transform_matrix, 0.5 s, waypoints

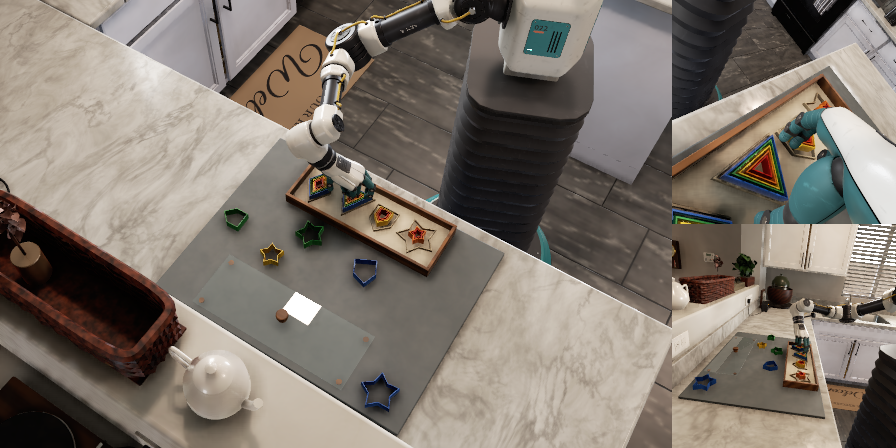R 362 -413 77, 0 0 -100, 0 100 0, 78, tips 15 0 124, 24 93 125, 7 93 126, -10 40 65, -22 39 59. Base. Camera 1430 -257 1642, -52 -9 -85, -18 98 1
matrix: -1.000 -0.004 0.002 0.362 -0.004 1.000 0.003 -0.413 -0.002 0.003 -1.000 0.077; gripper: 0.078; thumb: 0.015 0.000 0.124; index: 0.024 0.093 0.125; middle: 0.007 0.093 0.126; ring: -0.010 0.040 0.065; little: -0.022 0.039 0.059
base: 0.000 0.000 0.000

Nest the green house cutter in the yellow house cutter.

matrix: -0.807 0.591 -0.002 0.398 0.591 0.807 -0.002 -0.497 0.000 -0.003 -1.000 0.077; middle: 0.007 0.094 0.126; ring: -0.010 0.040 0.066; little: -0.022 0.039 0.060
